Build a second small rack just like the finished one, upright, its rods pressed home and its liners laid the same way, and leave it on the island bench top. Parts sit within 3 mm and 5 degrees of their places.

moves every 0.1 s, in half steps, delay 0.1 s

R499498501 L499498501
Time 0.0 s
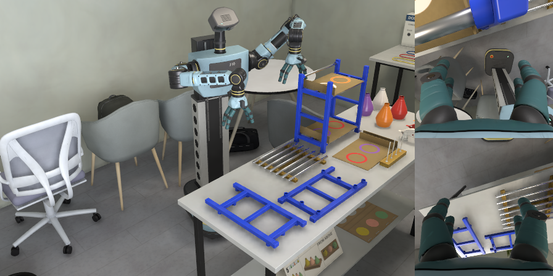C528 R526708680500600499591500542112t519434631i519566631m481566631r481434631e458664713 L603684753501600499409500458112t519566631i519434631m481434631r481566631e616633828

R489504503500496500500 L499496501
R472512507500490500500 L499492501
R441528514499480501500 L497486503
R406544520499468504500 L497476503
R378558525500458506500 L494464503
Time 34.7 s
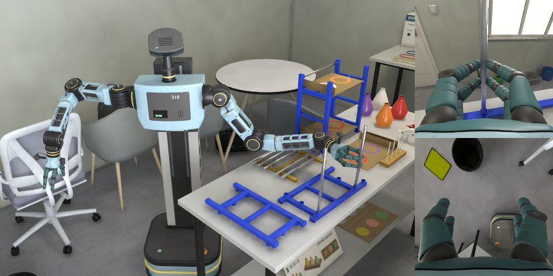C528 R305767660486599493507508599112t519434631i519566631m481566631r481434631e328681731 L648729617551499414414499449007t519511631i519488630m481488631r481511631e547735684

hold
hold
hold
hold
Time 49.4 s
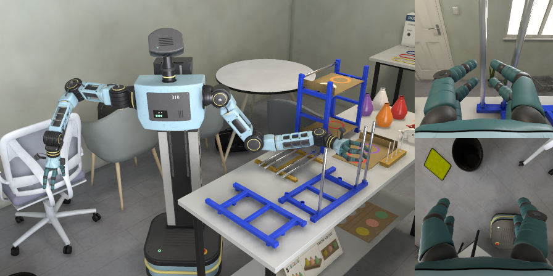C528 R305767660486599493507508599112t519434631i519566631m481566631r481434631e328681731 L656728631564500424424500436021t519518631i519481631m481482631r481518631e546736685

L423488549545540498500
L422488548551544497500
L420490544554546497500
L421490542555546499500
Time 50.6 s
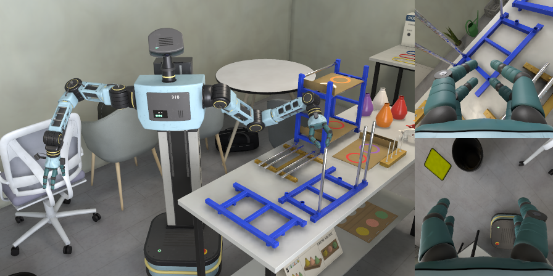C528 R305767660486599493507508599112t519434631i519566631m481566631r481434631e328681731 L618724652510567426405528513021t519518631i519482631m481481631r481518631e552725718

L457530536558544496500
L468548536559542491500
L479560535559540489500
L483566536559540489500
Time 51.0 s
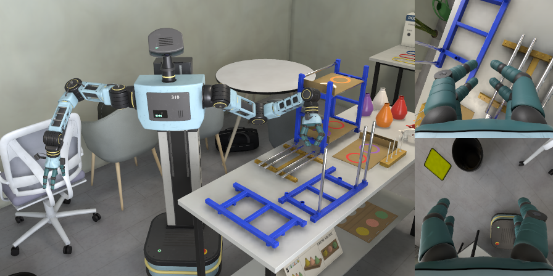C528 R305767660486599493507508599112t519434631i519566631m481566631r481434631e328681731 L609730659497588453414521546021t519518631i519482631m481481631r481518631e556716723

L483566536557540487500
L485566535556538489500
L487558529548532489500
L493544523536524492500
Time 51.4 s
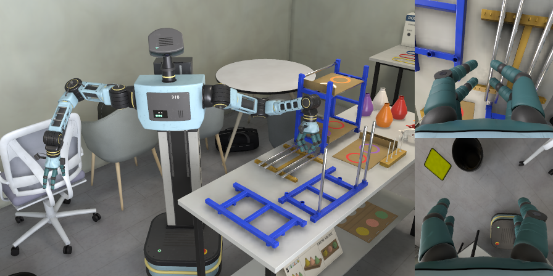C528 R305767660486599493507508599112t519434631i519566631m481566631r481434631e328681731 L606741665497599484428509568021t519518631i519482631m481481631r481518631e558711725

L495528514524516495500
hold
hold
hold
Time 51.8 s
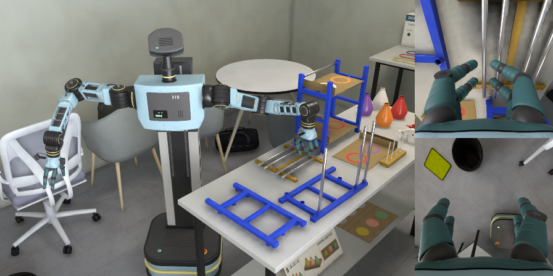C528 R305767660486599493507508599112t519434631i519566631m481566631r481434631e328681731 L606746667499600497434501575021t519518631i519482631m481481631r481518631e559709726

hold
L500508500
L500520500
L499538499501498501500e496502504
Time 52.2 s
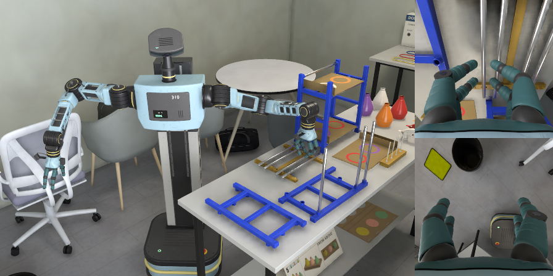C528 R305767660486599493507508599112t519434631i519566631m481566631r481434631e328681731 L606747668499600498434501575021t519518631i519482631m481481631r481518631e559710726

L499552499
L499558499
L500554500
L500542500
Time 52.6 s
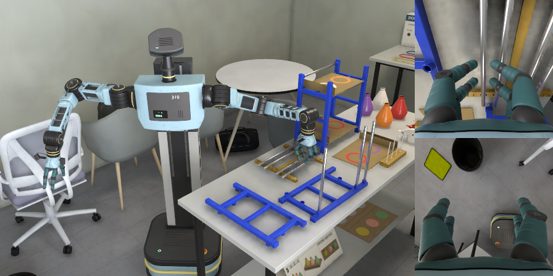C528 R305767660486599493507508599112t519434631i519566631m481566631r481434631e328681731 L606755667498600499434500575021t519518631i519482631m481481631r481518631e558711726

L500530500
L500516500
hold
hold
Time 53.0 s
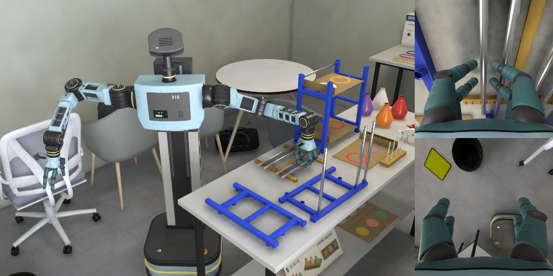C528 R305767660486599493507508599112t519434631i519566631m481566631r481434631e328681731 L606759667499600499434500575021t519518631i519482631m481481631r481518631e557712726

hold
Lt500495500i500504500m500505500r500495500
hold
Lt500495500i500504500m500505500r500495500
Lt500495500i500504500m500505500r500495500
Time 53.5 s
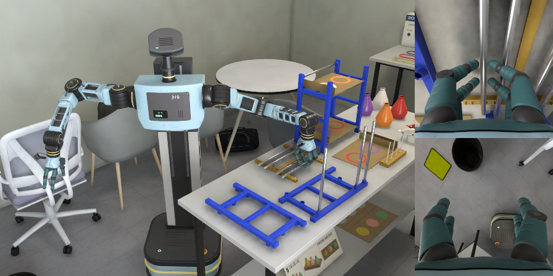C528 R305767660486599493507508599112t519434631i519566631m481566631r481434631e328681731 L606759667499600499434500575013t519514631i519485631m481486631r481514631e557712726

Lt500495500i500504500m500505500r500495500
Lt500499500i500504500m500501500r500495500
Lt500497498i500503498m500504498r500496498
Lt500494497i500509496m500510496r500491496
Lt500490496i500514494m500516493r500486493
Li500514494
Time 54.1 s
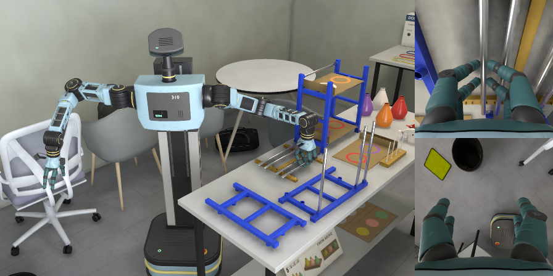C528 R305767660486599493507508599112t519434631i519566631m481566631r481434631e328681731 L606759667499600499434500575007t519511631i519488630m481488631r481511631e557712726

Lt500491496
hold
L500498500
L501486499
L501470499
L499444489494498503500
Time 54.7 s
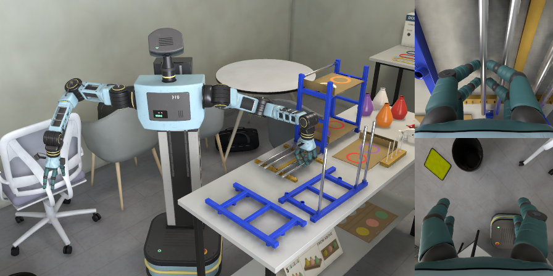C528 R305767660486599493507508599112t519434631i519566631m481566631r481434631e328681731 L606757667499600499434500575007t519510630i519488630m481488631r481511631e557711726

L496424475486494506500
L489412450472490516500
L482412427459484522500
L478414410450480528500
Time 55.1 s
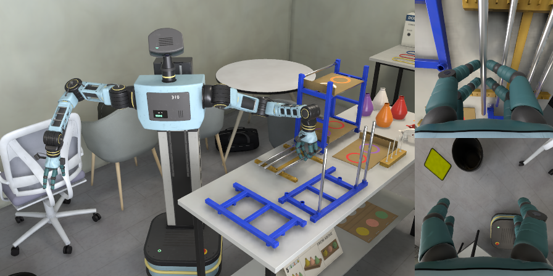C528 R305767660486599493507508599112t519434631i519566631m481566631r481434631e328681731 L604745660493599486430505571007t519510630i519488630m481488631r481511631e559712723

L477416401445478531500e511510467
L474416398441478533500e510506474
L474418398439478534500e506512476
L474424398439478534500e498526469
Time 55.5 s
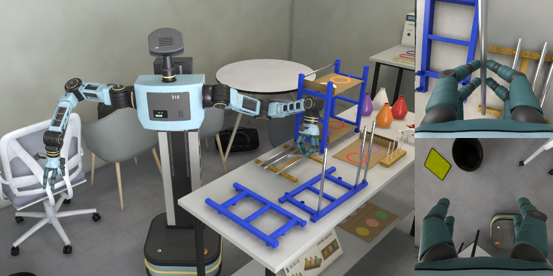C528 R305767660486599493507508599112t519434631i519566631m481566631r481434631e328681731 L600731644480587456420512559007t519510630i519488630m481488631r481511631e561713718

L473432395439478534500e491538465
L472448394438478533500
L472466394438476533500
L472478394438476533500
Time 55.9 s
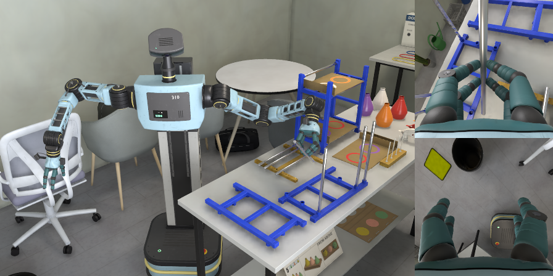C528 R305767660486599493507508599112t519434631i519566631m481566631r481434631e328681731 L596722627474564428412514545007t519510630i519488630m481488631r481511631e559720712

L473486395439476534500
L473490395439476534500
L472492397438478533500
L472496399441478533500
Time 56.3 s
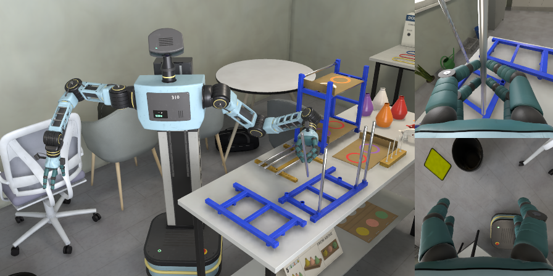C528 R305767660486599493507508599112t519434631i519566631m481566631r481434631e328681731 L592719611475536410405510531006t519510630i519488630m481488631r481511631e554728707

L474504404446480530500
L477516415457482523500
L481526429468486517500
L486528447479490511500
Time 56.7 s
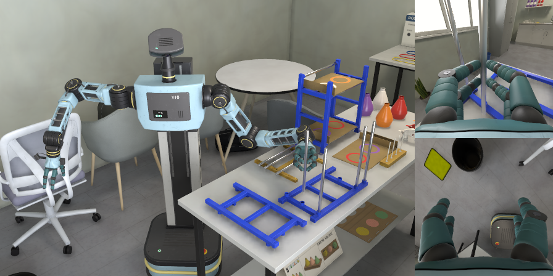C528 R305767660486599493507508599112t519434631i519566631m481566631r481434631e328681732 L588720596481507402402502519006t519510630i519488630m481488631r481511631e543738697

L491524465
L496516480494498503500
L500508492
hold
